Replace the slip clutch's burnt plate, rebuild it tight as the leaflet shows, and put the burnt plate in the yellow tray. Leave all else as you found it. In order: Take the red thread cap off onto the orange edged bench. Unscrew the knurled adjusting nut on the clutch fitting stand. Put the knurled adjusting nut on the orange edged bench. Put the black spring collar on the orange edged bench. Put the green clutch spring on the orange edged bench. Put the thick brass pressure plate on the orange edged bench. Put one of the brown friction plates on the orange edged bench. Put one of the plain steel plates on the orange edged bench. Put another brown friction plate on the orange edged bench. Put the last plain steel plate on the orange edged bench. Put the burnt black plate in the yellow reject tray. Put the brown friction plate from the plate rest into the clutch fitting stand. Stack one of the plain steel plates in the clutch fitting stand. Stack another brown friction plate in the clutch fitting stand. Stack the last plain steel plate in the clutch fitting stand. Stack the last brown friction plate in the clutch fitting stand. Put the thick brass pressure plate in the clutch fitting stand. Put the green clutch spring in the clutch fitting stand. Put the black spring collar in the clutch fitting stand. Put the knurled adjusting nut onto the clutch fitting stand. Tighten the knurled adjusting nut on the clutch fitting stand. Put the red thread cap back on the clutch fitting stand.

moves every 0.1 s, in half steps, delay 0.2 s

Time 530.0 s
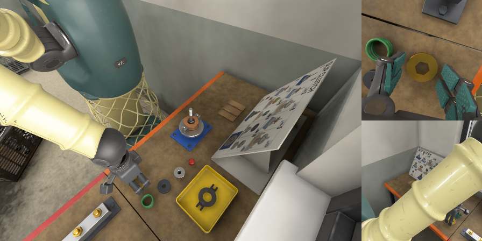C552 R453640297500600500427500568068e388482308

R500506500500500500496
hold
hold
R500500500500500500482
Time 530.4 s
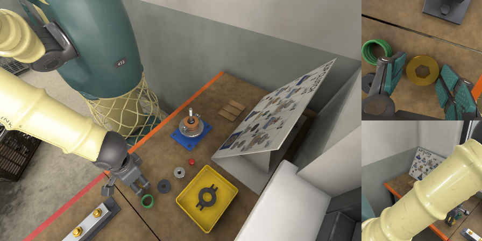C552 R453643296500600500427500568066e389483307

hold
hold
hold
hold
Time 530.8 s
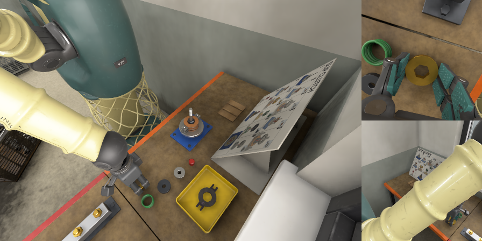C552 R453642296500600500427500568056e389483307

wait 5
R500496500
R498492500
R498480500
R500468500
R500452502
R500444504
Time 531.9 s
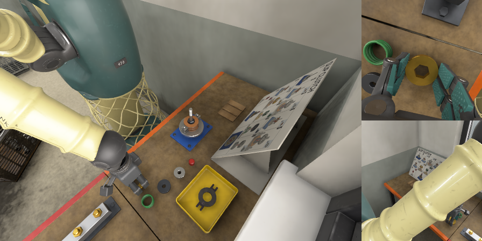C552 R452640296500600500427500568056e386481308

R505444510
R513448517
R528452530e493480522
R540458542
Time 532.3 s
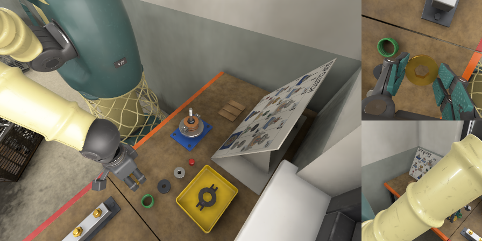C552 R453628297500600500427500568056e379476312

R549460553
R555460559
R555464559
R553468557
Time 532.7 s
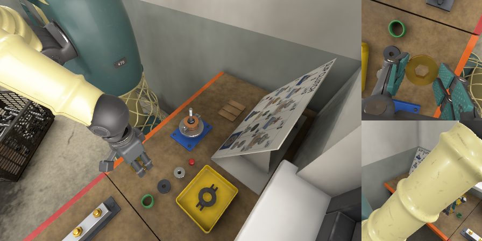C552 R462619307500600500427500568056e384471319

R555466553e529488524
R557464551
R555464551
R553464553
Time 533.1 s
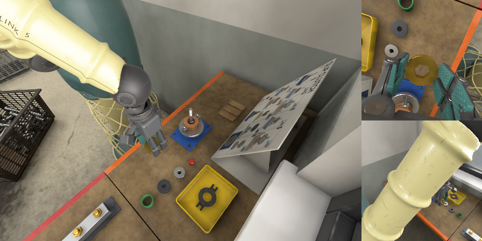C552 R473612318500600500427500568056e389468324

R553466553
R555472555
R555480555
R553484553e539500524
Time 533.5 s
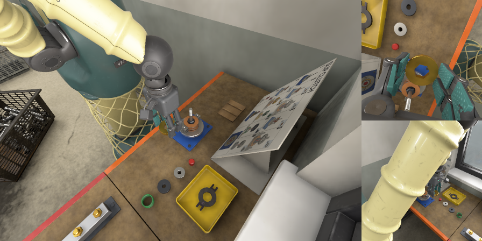C552 R485605329500600500427500568056e396466331

R547490551
R541496545
R534500536
R524502527
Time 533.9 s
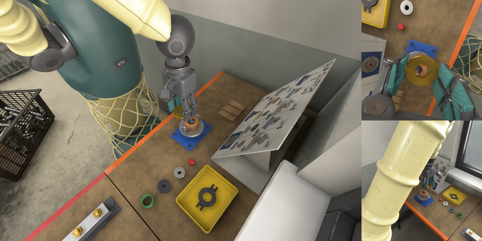C552 R496601341500600500427500568056e405465337

R515508517
R508514508
R504520502
R502526500
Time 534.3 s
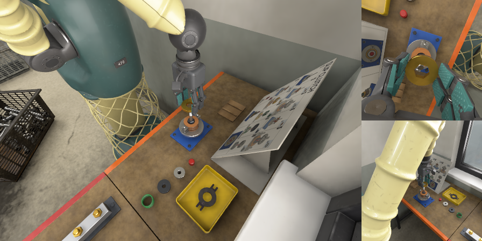C552 R502603348500600500427500568056e412466341

R500530500
R498532500
R498532502
R500532502
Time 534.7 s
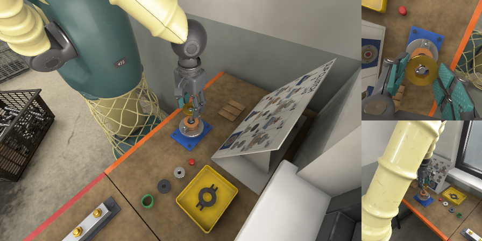C552 R503609348500600500427500568056e417468340

R500532500
R500530500
R500522500
R500512500
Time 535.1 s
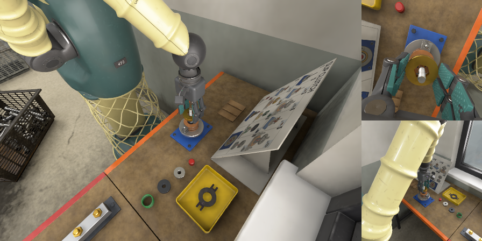C552 R502616348500600500427500568056e421471340

R502504500
hold
hold
hold
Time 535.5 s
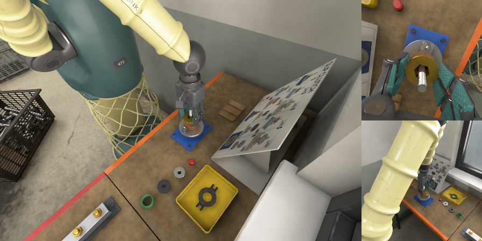C552 R503619348500600500427500568056e423472340

R498500500
R498502500
R498504500
R498504500
R498506500
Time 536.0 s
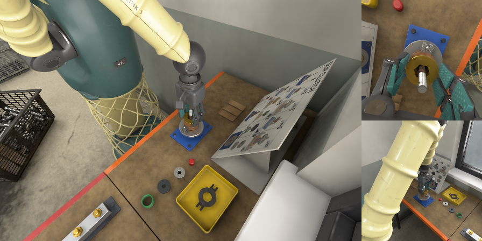C552 R503619348500600500427500568056e423472340

R498506500
R500504500
R500502500
R500502500
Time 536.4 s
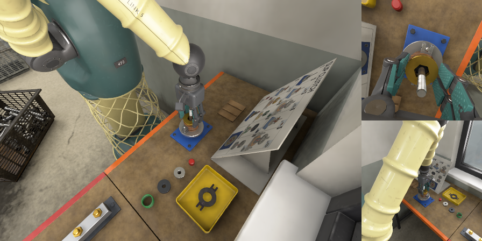C552 R502621347500600500427500568056e424472340

R500504500
hold
R498502502
hold
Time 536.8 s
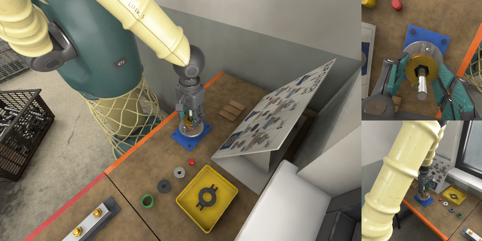C552 R502622347500600500427500568056e424473340

R498504500
hold
R498504500
R498504500
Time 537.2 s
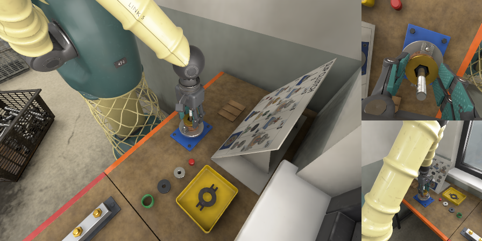C552 R502622348500600501427500568056e424473340

R500498500500500500500
hold
hold
hold
hold
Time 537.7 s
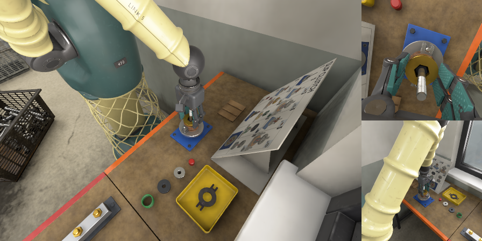C552 R502622348500600501427500568056e424473339

hold
R500500500498500500500
hold
hold
hold
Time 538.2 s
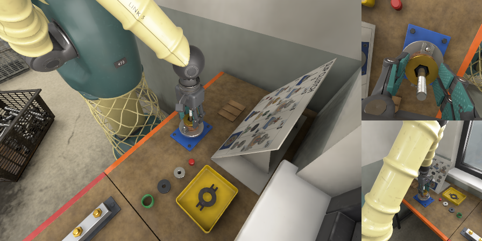C552 R502622348500600500427500568056e424473340

R500502500
hold
R500504500
hold
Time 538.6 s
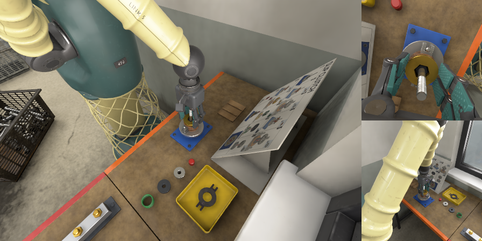C552 R502622348501600500427500568056e425473340

R498502500
R498502500
hold
hold
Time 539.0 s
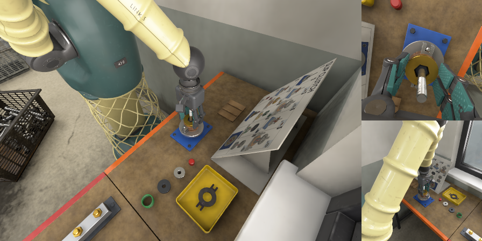C552 R502623348501600500427500568056e425473340

R500502500
hold
R498502500
R498504502
hold
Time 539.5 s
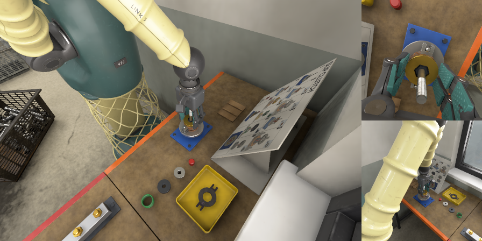C552 R502623348500600500427500568056e426473340

R500498500
hold
hold
hold
hold
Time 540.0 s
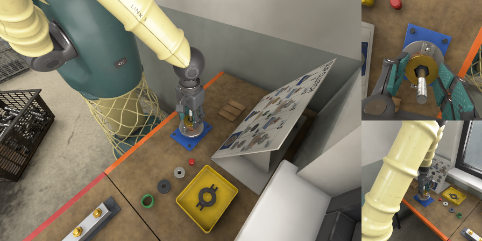C552 R502623348500600500427500568056e426473340

hold
R498500502500500500515
R498500502500500500511
hold
hold
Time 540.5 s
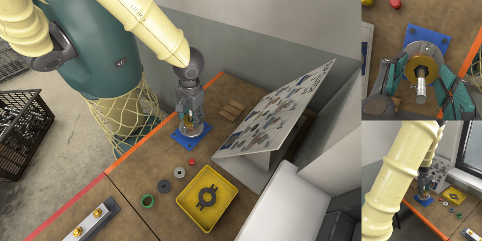C552 R502623348500600500427500568069e426473341

hold
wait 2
R500496500
hold
R500496500
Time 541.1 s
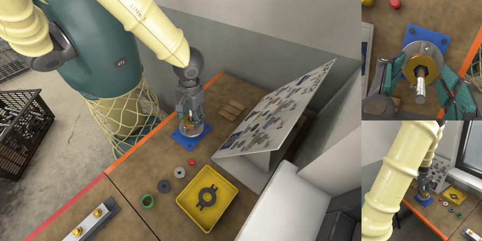C552 R502623348500600500427500568067e425473341

hold
hold
hold
R500492500
R500482502
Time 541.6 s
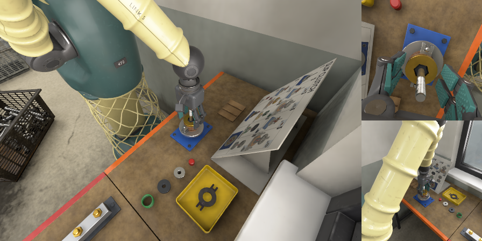C552 R502622348500600500427500568067e425473341

R500464502
R500452502
R498444500
R496444498
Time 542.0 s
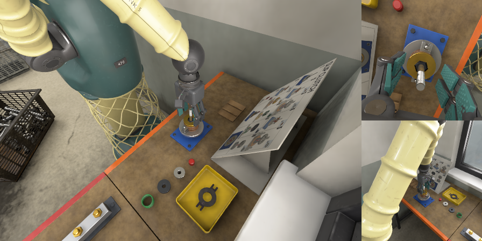C552 R502617348500600500427500568067e422471341

R495450490
R489458481500500502494
R480474467
R471492452500500500489
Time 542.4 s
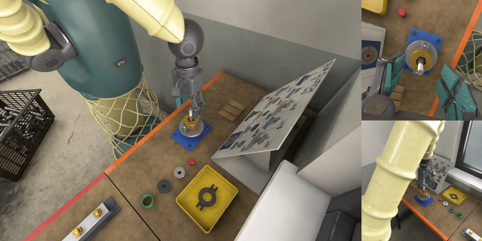C552 R501604346500600500427500568065e412466341

R463506440
R460512432
R460518430
R458524431
